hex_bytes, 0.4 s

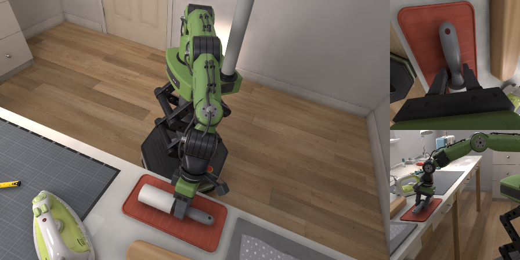R 39 642 285, -11 95 -29, -34 -31 -89, 39. Camera 1432, 9 74 67, 99 -12 0

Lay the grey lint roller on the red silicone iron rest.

7FF8184D1800800800961
